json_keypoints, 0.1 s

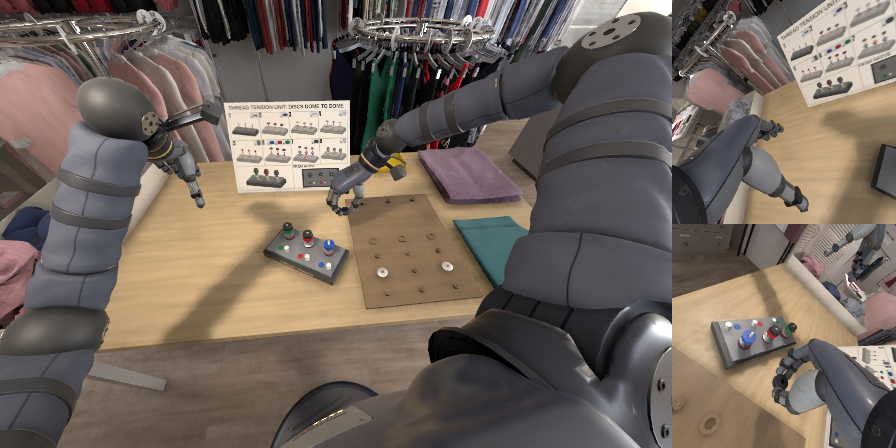R 506 -275 109, 0 0 -100, 30 95 0, 18, tips 15 31 124, 23 63 125, 6 64 125, -10 43 56, -22 42 51. L 609 47 237, 0 0 -100, -100 0 0, 96, tips 15 12 123, 21 -106 124, 4 -106 125, -13 -107 122, -28 -104 102. Base. Camera 120 -38 545, 59 -32 -74, -47 -88 0
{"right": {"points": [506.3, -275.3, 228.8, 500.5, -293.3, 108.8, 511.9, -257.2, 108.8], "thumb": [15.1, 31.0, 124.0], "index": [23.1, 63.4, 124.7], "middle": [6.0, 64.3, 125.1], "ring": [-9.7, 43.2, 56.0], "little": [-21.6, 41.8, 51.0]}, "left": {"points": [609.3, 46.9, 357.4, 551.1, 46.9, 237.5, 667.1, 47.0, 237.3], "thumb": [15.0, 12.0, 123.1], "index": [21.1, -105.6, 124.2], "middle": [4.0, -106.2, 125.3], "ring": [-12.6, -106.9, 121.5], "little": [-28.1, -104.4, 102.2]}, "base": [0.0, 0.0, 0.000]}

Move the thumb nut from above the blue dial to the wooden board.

{"right": {"points": [512.9, -286.8, 228.6, 507.7, -297.0, 108.6, 517.8, -276.5, 108.6], "thumb": [15.6, 40.4, 121.6], "index": [23.1, 61.4, 124.7], "middle": [6.0, 59.3, 123.1], "ring": [-9.8, 43.4, 55.6], "little": [-21.2, 41.8, 51.1]}, "left": {"points": [609.3, 47.0, 357.4, 551.1, 46.9, 237.5, 667.1, 47.0, 237.4]}}
